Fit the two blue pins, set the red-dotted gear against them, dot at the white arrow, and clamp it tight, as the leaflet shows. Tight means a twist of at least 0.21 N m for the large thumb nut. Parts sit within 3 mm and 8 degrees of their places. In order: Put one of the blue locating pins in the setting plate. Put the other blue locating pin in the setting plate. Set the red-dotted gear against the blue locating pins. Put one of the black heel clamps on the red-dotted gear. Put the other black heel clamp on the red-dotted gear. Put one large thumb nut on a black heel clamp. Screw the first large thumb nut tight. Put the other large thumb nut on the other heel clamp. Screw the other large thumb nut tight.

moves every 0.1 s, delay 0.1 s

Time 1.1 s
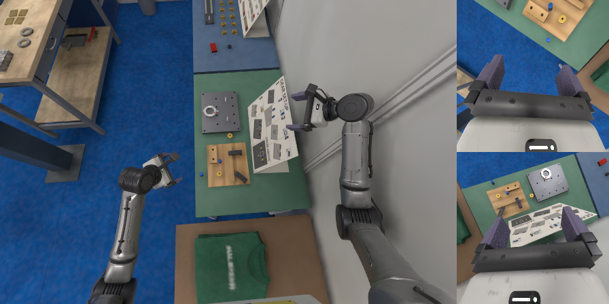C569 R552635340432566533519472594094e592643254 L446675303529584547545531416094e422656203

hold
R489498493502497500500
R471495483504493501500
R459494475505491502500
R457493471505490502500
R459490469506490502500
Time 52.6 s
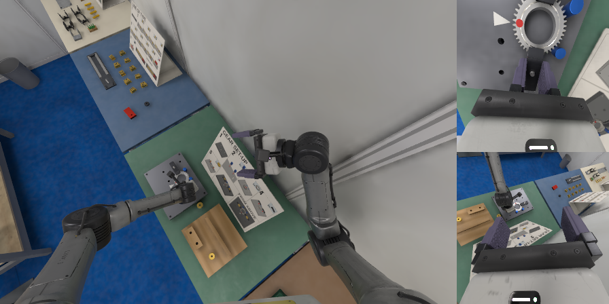C569 R507619295413547516487448585094e576655237 L449735293480594528582500558024e406638247

L500505500
hold
hold
L500500500500500500510
hold
hold
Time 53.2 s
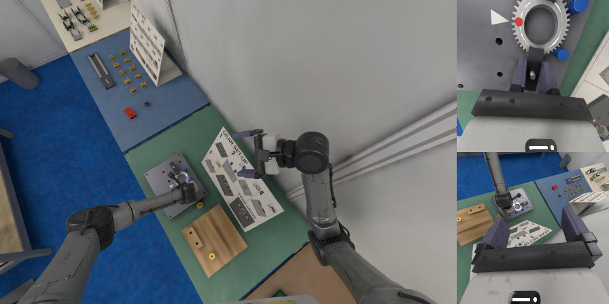C569 R507619295413547516487448585094e576655237 L449737293480594528582500558027e407639247

hold
L500498500e499497504
L503487497499500499500
L507477492496500497500
L516482479491500494500
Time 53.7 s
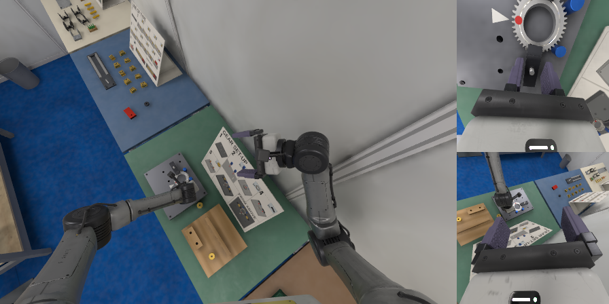C569 R507619295413547516487448584094e576655237 L450732291482595526582500558034e404636248

L525495468488500492514
L529508463486500491500
L527514466487500491500
L520517475489500492500
L514518484491500494500
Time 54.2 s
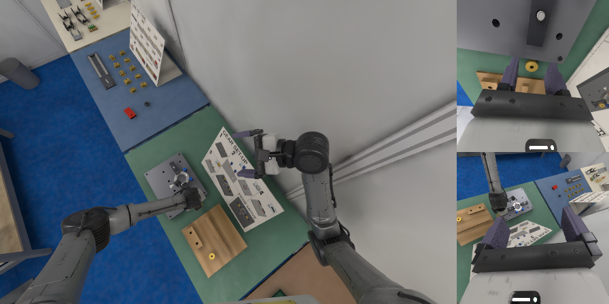C569 R507619295413547516487448585094e576655237 L463735275497600504582500558048e406639245

L507512492495500497500
L502505497
hold
hold
hold
L500507500
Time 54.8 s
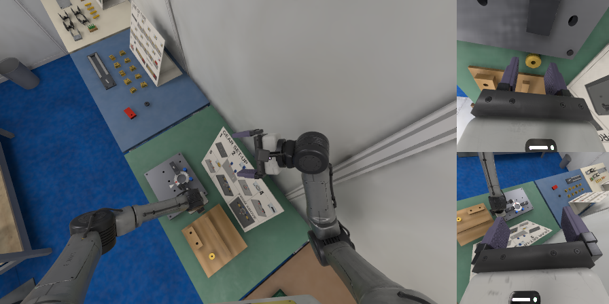C569 R507619295413547516487448585094e576655237 L465738273500600500582500558048e408641245

L501514500
L501516500
L500512500
L500507500
L500503499
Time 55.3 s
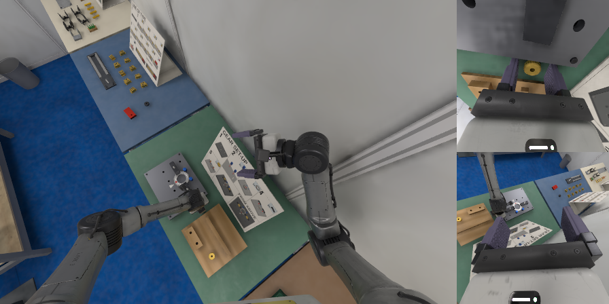C569 R507619295413547516487448585094e576655237 L465744273499600500582500558048e413643244

hold
L499500500500500500460
L500500500500500500460
L500500501500500500460
hold
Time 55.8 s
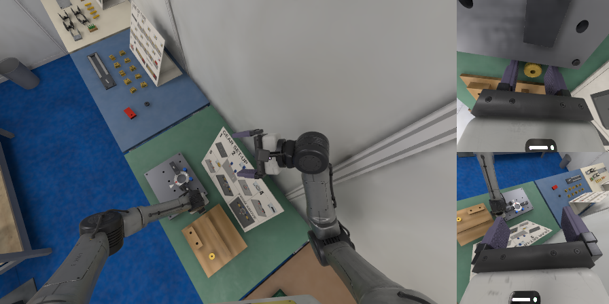C569 R507619295413547516487448585094e576655237 L465745273500600500582500558046e413643244

L500500500500500500460
hold
hold
hold
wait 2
L499490501500495500500
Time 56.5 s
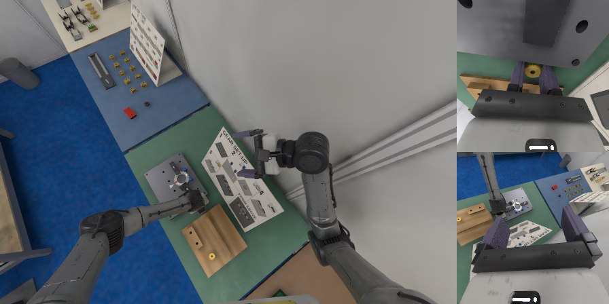C569 R507619295413547516487448585094e576655237 L465745273500600500582500558029e413643244

L499480502500489500500
L497476504500481500500
L496478506500474499500
L494480508500470500500
L491482511500470500500
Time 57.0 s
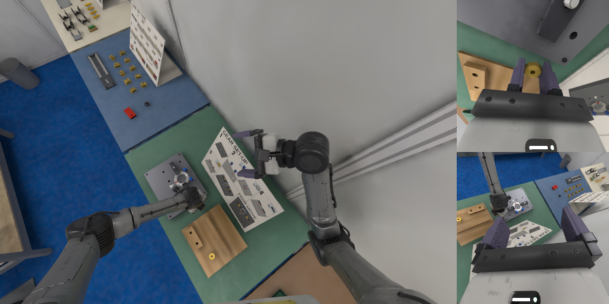C569 R507620295413547516487448585094e576655237 L463734275500600500555500584029e405641241

L491484514500470500500
L489486515500470500500
L488488516500470500500
L488489516500470500500
L488490516500471500500
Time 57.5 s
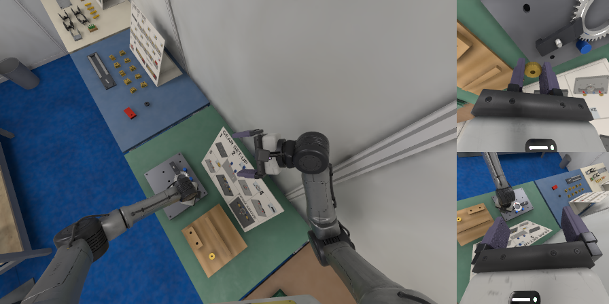C569 R507619295413547516487448585094e576655237 L457726283500600500503500600029e402640238

L487492517500471500500
L486493518500470500500e498499501
L487494518500470500500
L487494519500470501500
L487495518500471501500
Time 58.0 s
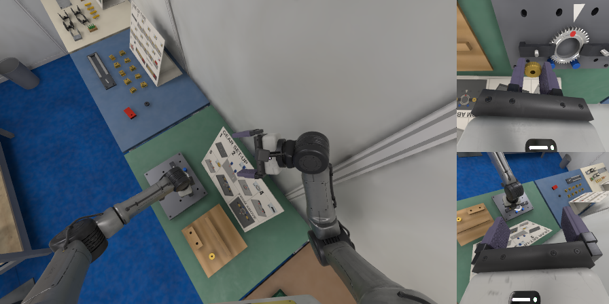C569 R507619295413547516487448585094e576655237 L450723292500600500450500587029e401640238

L487496518501471500500
L486497518501470500500
L486498518500470500500
L487498519500470500500
L486499519500470500500
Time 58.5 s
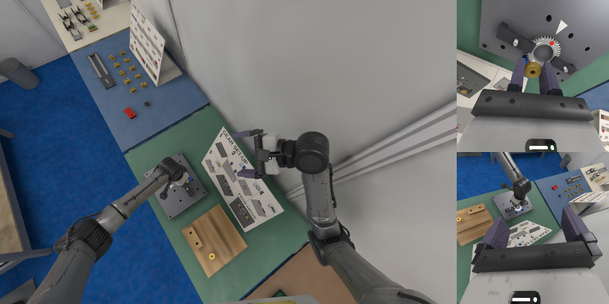C569 R507619295413547516487448585094e576655237 L443721302500600500412500548029e404642239

L486499518500470500500
L487500518500471500500
L487501519500471501500
L486502519500470501500
L486503518500470500500
